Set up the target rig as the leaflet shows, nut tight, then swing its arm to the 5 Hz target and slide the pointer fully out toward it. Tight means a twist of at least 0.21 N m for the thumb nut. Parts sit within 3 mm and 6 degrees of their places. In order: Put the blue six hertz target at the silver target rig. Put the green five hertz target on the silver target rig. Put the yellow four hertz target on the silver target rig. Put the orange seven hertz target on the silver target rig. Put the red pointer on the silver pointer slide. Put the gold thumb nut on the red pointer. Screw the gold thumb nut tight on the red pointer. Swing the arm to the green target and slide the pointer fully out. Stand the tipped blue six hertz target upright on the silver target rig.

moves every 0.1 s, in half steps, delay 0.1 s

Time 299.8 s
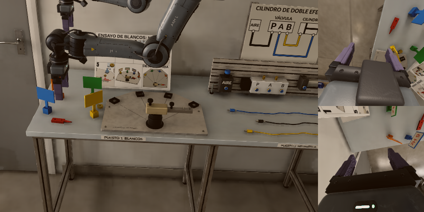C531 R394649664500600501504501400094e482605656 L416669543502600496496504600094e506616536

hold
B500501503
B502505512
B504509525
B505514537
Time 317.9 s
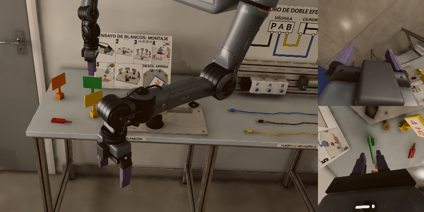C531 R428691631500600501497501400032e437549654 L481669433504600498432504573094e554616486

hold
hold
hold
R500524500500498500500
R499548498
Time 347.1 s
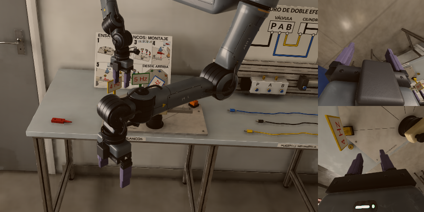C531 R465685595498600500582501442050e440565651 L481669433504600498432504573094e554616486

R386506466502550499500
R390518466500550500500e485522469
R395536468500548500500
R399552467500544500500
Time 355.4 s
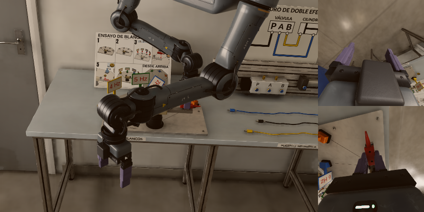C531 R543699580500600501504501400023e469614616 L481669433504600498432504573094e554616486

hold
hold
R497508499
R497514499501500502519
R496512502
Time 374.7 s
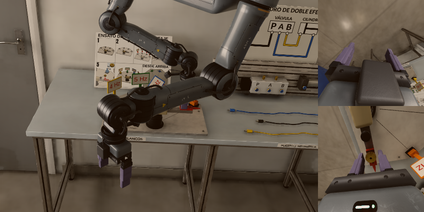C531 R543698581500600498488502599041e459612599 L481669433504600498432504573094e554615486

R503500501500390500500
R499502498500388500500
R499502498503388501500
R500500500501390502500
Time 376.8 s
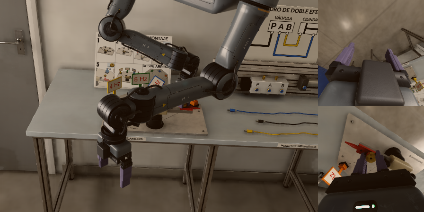C531 R540698582501600501418501443029e460612579 L481669433504600498432504573094e554615486

R501500497500612500500
R499500498500612500500
R499500498500612500500
R499500498500612500500
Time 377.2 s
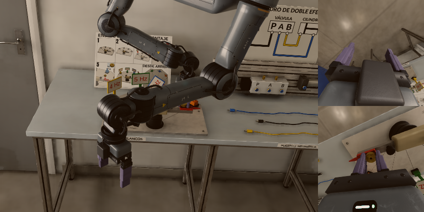C531 R542698582501600500403501524029e459612594 L481669433504600498432504573094e554615486

R499500498500610500500
R499500498500610500500
R499500498500610500500
R499500498500612500500e523502555
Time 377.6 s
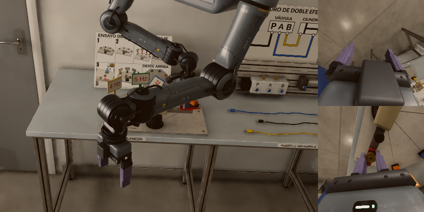C531 R543698581501600499455501589029e460612605 L481669433504600498432504573094e554615486

R499502498500612500500
R499502498500610500500
R499502498500610500500
R499502498500610500500
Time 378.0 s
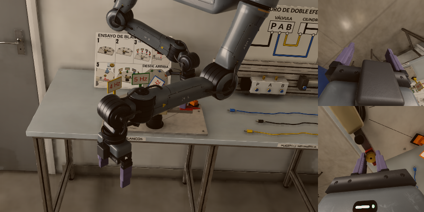C531 R543698580500600499538501592029e466613616 L481669433504600499432504573094e554616486

R501502497500610500500
R501502497500612500500
R501500497500612500500
R501502497500610500500
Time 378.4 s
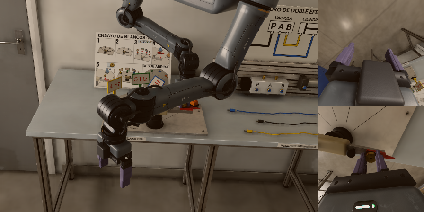C531 R542698579499600500595501531029e476612627 L481669433504600499432504573094e554616486

R501502497500610500500e559486547
R501502497498610501500
R499502498498610501500
R499502498500612500500
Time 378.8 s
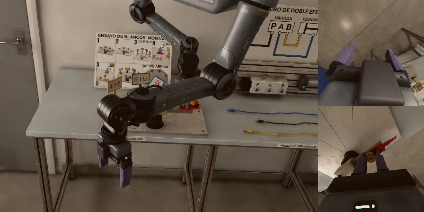C531 R541698579499600500586501449029e490609637 L481669433504600498432504573094e554616486

R499502498500612500500e563478532
R499502498500610500500
R499502498500610500500
R499502498500610500500e569472519
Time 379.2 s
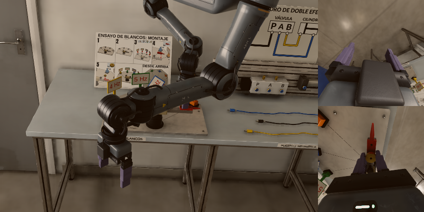C531 R540698580500600501517501402029e504603645 L481669433504600498432504573094e554616486

R499502498500610500500
R499500498500612500500e569470508
R499500498500612500500
R499500498500610500500e573468497
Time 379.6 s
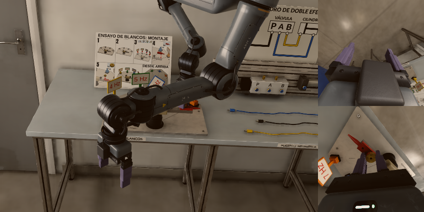C531 R540698581501600501437501422029e520597648 L481669433504600498432504573094e554615486

R499502498500610500500
R499502498500612500500e574466486
R499502498501610502515
R499502498501594502512e562470476
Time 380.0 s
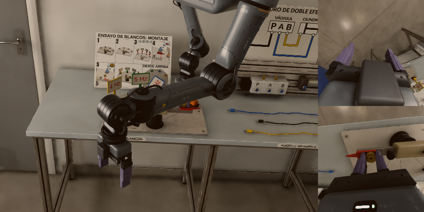C531 R541698582501600500400501497029e536589647 L481669433504600498432504573094e554616486

R499500498500574500500
R499500498500542500500
hold
hold
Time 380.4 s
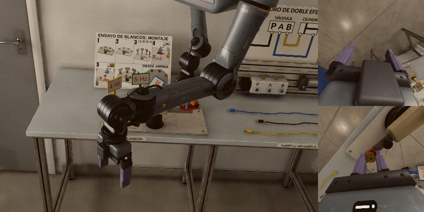C531 R542698582501600500414501550037e547583642 L481669433504600498432504573094e554615486

R502500499500500500500
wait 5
R501500497
hold
hold
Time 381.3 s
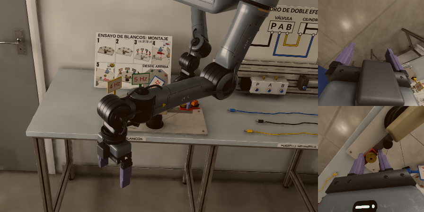C531 R542698582501600500414501551041e547583642 L481669433504600498432504573094e554615486

hold
R500500500500468500500e477514512
R500500500500436500500
R498502501500412500500e440532521
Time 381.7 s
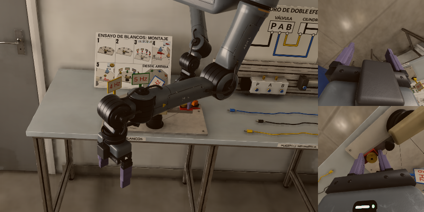C531 R542698581501600500407501536041e545584643 L481669433504600498432504573094e554616486

R502502499500396500500
R500500500500390500500e426538514
R501500502500388500500
R498500501500388500500e425536503
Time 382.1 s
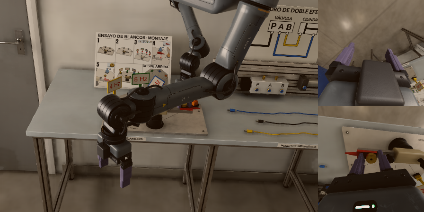C531 R541698581500600500409500459041e531592647 L481669433504600498432504573094e554616486

R502500499502388499500
R499500498502388499500e427532492
R502500499499390498500
R498500501500390500500e428528483
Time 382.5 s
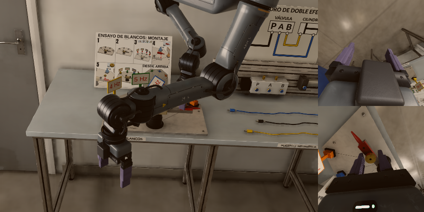C531 R540698580500600501472501404041e515600647 L481669433504600498432504573094e554616486

R500500500500388500500
R499500498500388500500
R502500499502390499500e432526468
R502500499502390499500
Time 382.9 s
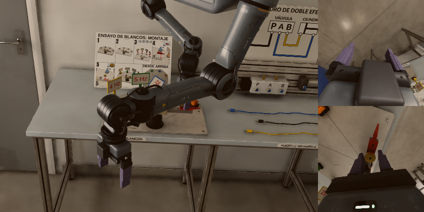C531 R540698579499600500545501411041e500605643 L481669433504600498432504573094e554615486

R500500500500388500500
R501500502500388500500e436516458
R500500500502390499500
R499500498502390499500
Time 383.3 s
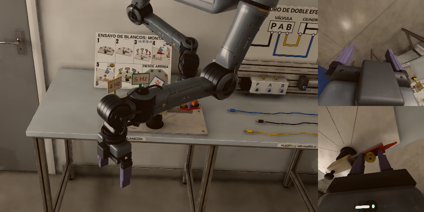C531 R542698578498600499599501487041e485610634 L481669433504600498432504573094e554615486

R502500499502390499500
R500500500500390500500
R499500498499390498500
R500500500502388499500
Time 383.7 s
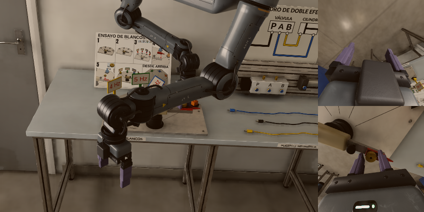C531 R543699579499600499575502566041e473612623 L481669433504600498432504573094e554615486

R503498501502388499500
R502498499502390499500
R500500500500392500500
R502500499499390498500
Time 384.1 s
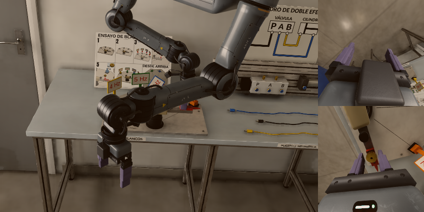C531 R543698580500600499499501600041e464612613 L481669433504600498432504573094e554615486

R501500497502390499500
R500500500502390499500
R500500500502390499500
R500500500500390500500
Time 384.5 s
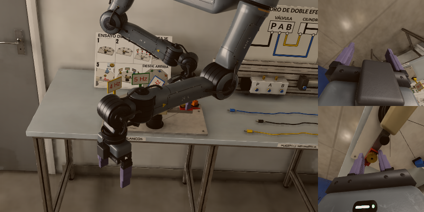C531 R543699581501600499424501564041e460612602 L481669433504600498432504573094e554615486

R501500502500390500500
R500500500502390499500
R500500500502390499500
R500502500500390500500
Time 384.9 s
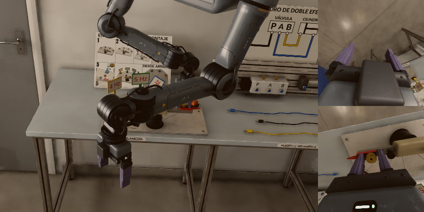C531 R541698582501600500401501484041e459612590 L481669433504600498432504573094e554615486

R500502500500392500460
R500500500501406502500e521496441
R500500500503426501500
R501500502502460499500
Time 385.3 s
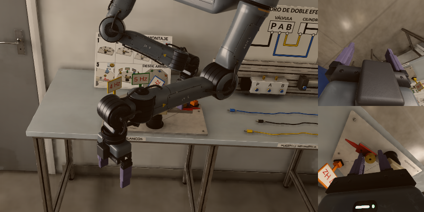C531 R540699581500600500440500420041e462611573 L481669433504600498432504573094e554615486

R500500500500488500500
hold
hold
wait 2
R499500498500532500500
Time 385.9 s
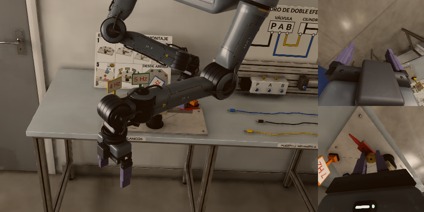C531 R540699581501600501450501414029e463611569 L481669433504600498432504573094e554615486

R499500498500566500500
R499500498500590500500
R500500500500606500500
R500500500500612500500
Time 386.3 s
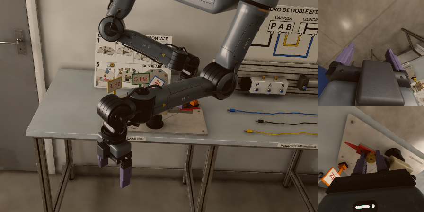C531 R541699582501600501419501442029e461612579 L481669433504600498432504573094e554615486

R500500500500612500500
R500500500500612500500
R502500499500612500500
R502500499500612500500
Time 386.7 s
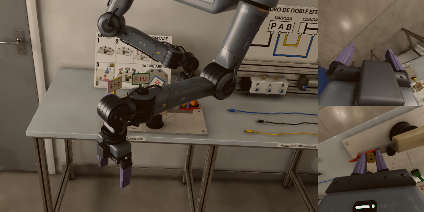C531 R542699582501600500403501524029e459612594 L481669433504600498432504573094e554615486

R502500499500612500500
R502500499500612500500
R502500499502612499500
R502500499502610499500
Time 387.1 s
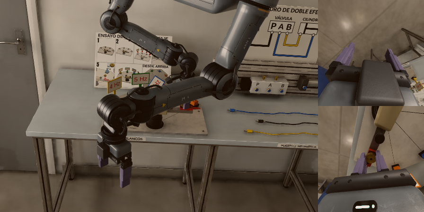C531 R543699581501600499455501589029e460612605 L481669433504600498432504573094e554615486

R502500499500610500500
R501498497500612500500e535502552
R503498497500612500500
R503500497500610500500
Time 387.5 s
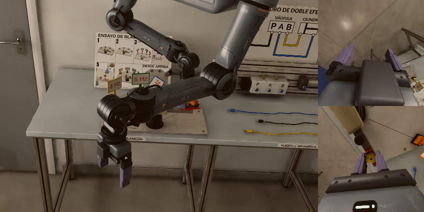C531 R543699580500600499538501592029e466612616 L481669433504600498432504573094e554616486

R502500495500610500500
R502500495500612500500
R502500495500612500500
R502500495499610498500
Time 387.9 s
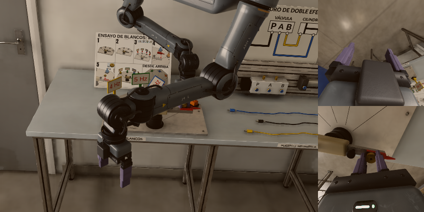C531 R542699579499600500591501541029e477612627 L481669433504600499432504573094e554616486

R502500495498610501500e558486545
R501500493498610501500
R499500494498612501500
R499500494498612501500e565480535
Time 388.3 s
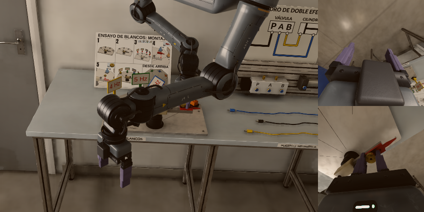C531 R541699579499600501586501449029e490608638 L481669433504600498432504573094e554615486

R499500494500610500500
R499500494500610500500
R499500494498612501500e568474523
R498500494498612501500
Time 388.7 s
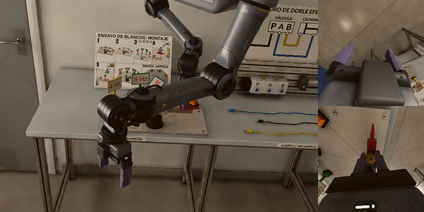C531 R540699580500600501518501402029e506603645 L481669433504600499432504573094e554615486

R498500496498610501500
R498500496500610500500e570470507
R498500496500612500500
R499500498500612500500e573468497
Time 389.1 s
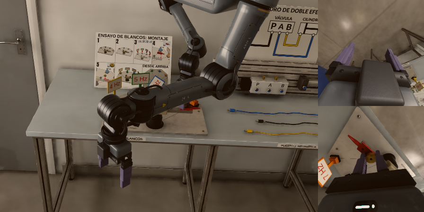C531 R540699581501600501437501422029e521597648 L481669433504600498432504573094e554615486

R499500498501610502500
R499500498501610502500e572464485
R502498499500610500515
R502500499500594500512e560468479
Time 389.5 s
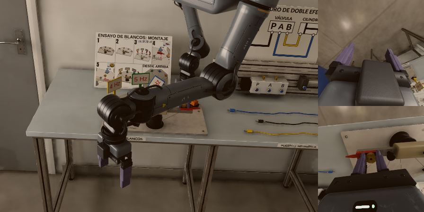C531 R541699582501600501400501497029e538589646 L481669433504600498432504573094e554616486

R502500499500574500500
R502500499500542500500
hold
hold
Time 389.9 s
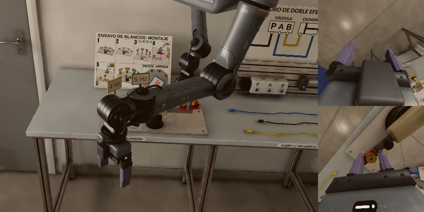C531 R542699582501600500414501550044e548583642 L481669433504600498432504573094e554616486

R500498500500500500500
hold
R500500500
hold
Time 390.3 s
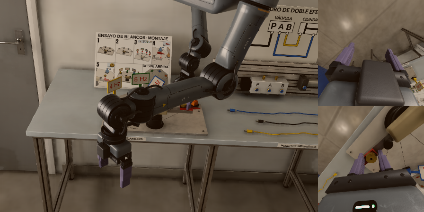C531 R542699582501600500414501551041e548583642 L481669433504600498432504573094e554615486

hold
R502500499500468500500
R502500499500434500500e454526520
R498502501500410500500
R498502501500396500500e429538522
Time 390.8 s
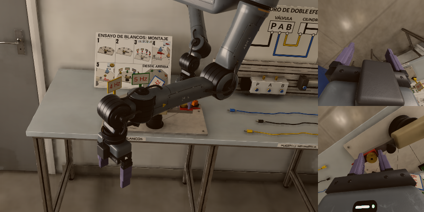C531 R542699582501600500402501520041e544586644 L481669433504600498432504573094e554615486

R500500500500390500500
R500500500500388500500e424538511
R500500500500388500500
R497500499500388500500
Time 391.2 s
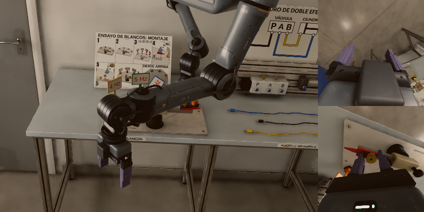C531 R541699581500600501420501440041e528594648 L481669433504600498432504573094e554616486

R499500498500386500500e423532493
R500500500500388500500
R500502500502388499500e428530483
R503502501502388499500
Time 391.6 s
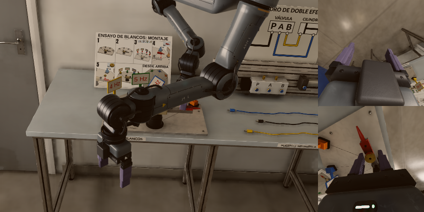C531 R540699580499600501495501400041e512601646 L481669433504600498432504573094e554615486

R500500500500388500500
R500498500499388498500e429524471
R500500500502388499500
R500500500502388499500
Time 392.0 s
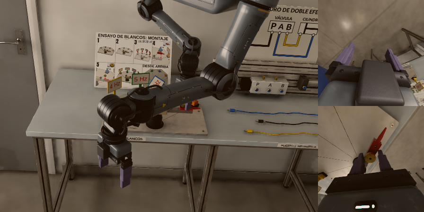C531 R540699579499600500573501431041e496607641 L481669433504600498432504573094e554616486

R502500499500388500500e434516456
R500500500500388500500
R499500498502388499500
R502500499502388499500
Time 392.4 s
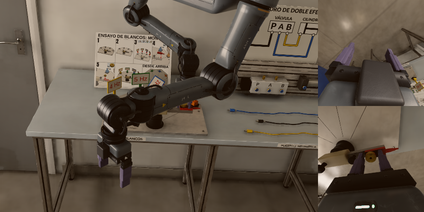C531 R542699578499600499599502511041e482611631 L481669433504600498432504573094e554615486

R500500500499388498500
R500500500499390498500
R500500500502390499500
R501500497502388499500
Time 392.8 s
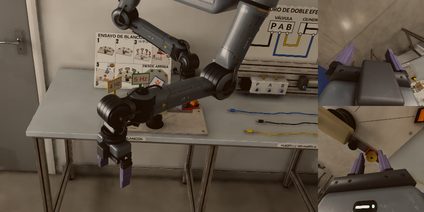C531 R543699579500600499556501583041e470612621 L481669433504600498432504573094e554616486

R502500499500388500500
R500500500500392500460
R500500500500406500500
R502498499502426499500
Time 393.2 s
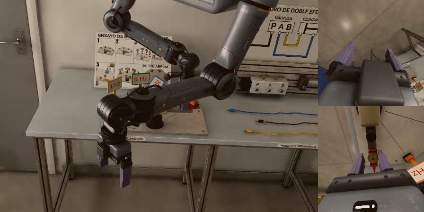C531 R543699580500600499475501597041e462613609 L481669433504600498432504573094e554616486

R502498499502458499500
hold
hold
R502500499
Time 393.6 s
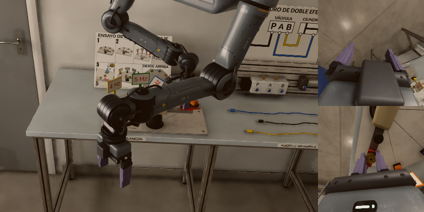C531 R543699581500600500450501587028e461613606 L481669433504600498432504573094e554616486

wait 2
R502500499499530498500
R502500499499564498500
R504500498500588500500
R503500497500604500500
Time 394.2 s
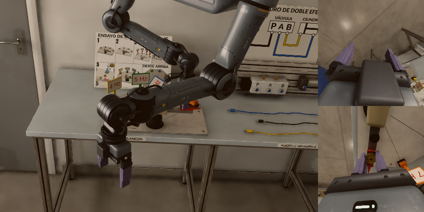C531 R543699581500600499472501596028e462612609 L481669433504600498432504573094e554616486

R501500497500610500500
R498500496500610500500
R500500496500610500500
R499500494500612500500
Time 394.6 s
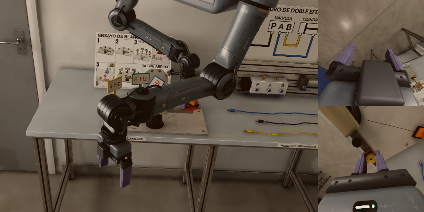C531 R543699580500600499541501591028e468612618 L481669433504600499432504573094e554616486

R499500494500612500500
R499500492498612501500
R499500492498612501500
R499502492498612501500e558488545
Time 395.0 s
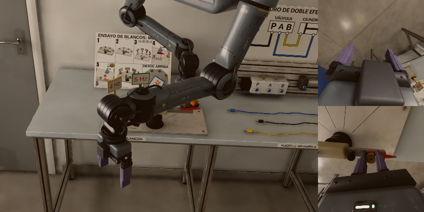C531 R542699579499600500598501520028e479611630 L481669433504600499432504573094e554616486

R499500492498610501500e558486540
R499500492498610501500e564484538
R497500493500612500500e567482535
R497500493500610500500e565480531
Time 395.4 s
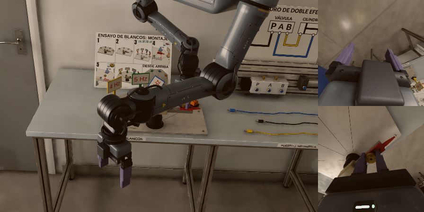C531 R541699579499600500580501441028e492608639 L481669433504600499432504573094e554616486

R498502494498596501500e558480523
R498500494498578501500
R498500496500558500500
R498500496500540500500
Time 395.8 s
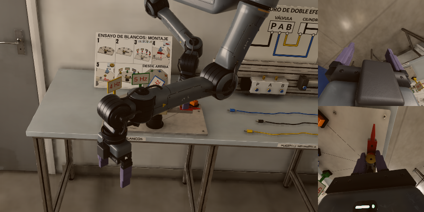C531 R540699580500600501522501402028e505604645 L481669433504600498432504573094e554616486

R498500496498522501500
hold
hold
R501500497500518500500
